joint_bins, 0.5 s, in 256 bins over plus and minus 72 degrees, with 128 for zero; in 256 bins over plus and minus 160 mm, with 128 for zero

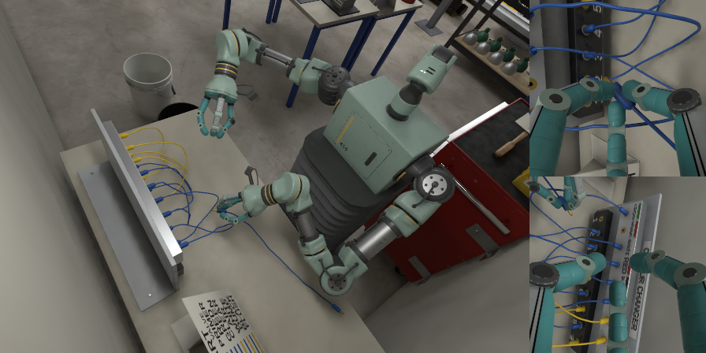R joints 67 67 -36 124 118 -81 80, 483 -228 360, 54 61 -58, 82 -23 52, 26, tips 0 -21 147, 19 11 146, -18 10 147. L joints 53 10 -63 119 58 -113 138, 510 -89 157, 64 -40 -66, -76 -47 -46, 11, tips 0 14 146, 11 -6 145, -13 -9 146. Torso joints 362. Base. Camera 787 238 1018, -44 -35 -83, -81 55 20

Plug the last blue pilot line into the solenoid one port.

128 128 128 128 128 128 128 48 128 128 128 128 128 128 128 128 128 126 116 128 98 111 118 148 0 128 127 127 125 129 127 132 130 127 127 128 128 128
